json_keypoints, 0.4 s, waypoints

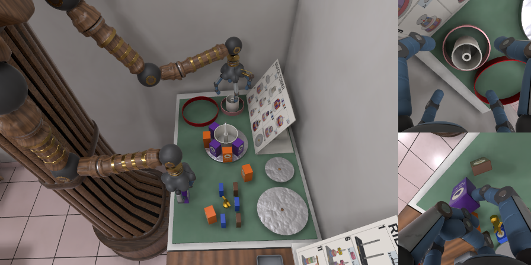R 431 -206 141, 1 0 -100, 100 2 1, 0, tips 0 20 149, 30 0 180, 0 -24 108, -31 -1 181. L 686 381 149, 0 0 -100, 13 -99 0, 136, tips 0 78 178, 78 0 179, 0 -78 179, -78 0 179. Base. Camera 602 -698 1195, -8 60 -79, 100 0 -9
{"right": {"points": [430.7, -205.9, 260.9, 421.3, -206.0, 140.8, 441.3, -205.7, 140.9], "thumb": [0.0, 20.3, 149.4], "index": [29.9, 0.5, 180.4], "middle": [0.0, -23.9, 107.7], "ring": [-31.2, -1.0, 180.5]}, "left": {"points": [686.5, 380.3, 269.2, 696.7, 303.4, 148.9, 675.6, 458.2, 149.5], "thumb": [0.0, 77.9, 178.3], "index": [77.7, -0.3, 179.1], "middle": [0.3, -77.9, 179.0], "ring": [-78.4, -0.2, 178.8]}, "base": [0.0, 0.0, 0.000]}

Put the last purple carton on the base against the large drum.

{"right": {"points": [430.8, -205.9, 276.9, 421.3, -206.0, 156.8, 441.3, -205.7, 156.9], "thumb": [0.0, 28.2, 139.6], "index": [14.1, 1.4, 173.5], "middle": [0.0, -26.5, 114.2], "ring": [-15.7, -0.7, 173.6]}, "left": {"points": [686.1, 380.6, 269.4, 696.5, 303.2, 149.3, 675.4, 458.4, 149.6], "index": [78.0, -0.3, 179.1], "middle": [0.3, -78.2, 179.0], "ring": [-78.1, -0.2, 178.8]}, "base": [0.1, 0.1, 0.000]}
